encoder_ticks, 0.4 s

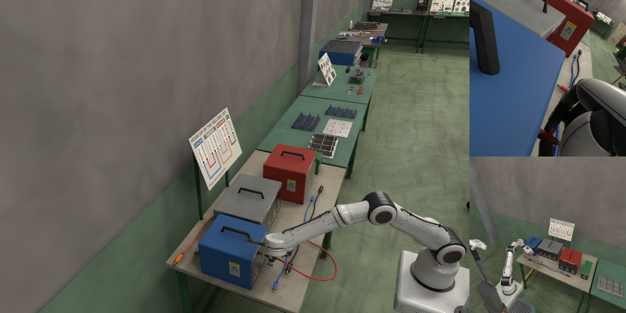R joints -26 50 71 -65 90 106, 715 158 65, 12 -2 -99, 2 -100 3, 0, tips 25 50 154, 26 79 157, 9 64 89, -14 61 79, -31 59 72. Torso joints 559. Base. Camera 353 1220 1318, 39 -76 -52, -89 -45 -3
1749,2616,2857,1307,3071,3258,0,25,50,154,26,79,157,9,64,89,-14,61,79,-31,59,72,559,0,0,2048

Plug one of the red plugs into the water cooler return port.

1754,2635,2823,1303,3083,3241,0,27,68,147,30,59,143,9,64,89,-14,61,79,-31,59,72,559,0,0,2048
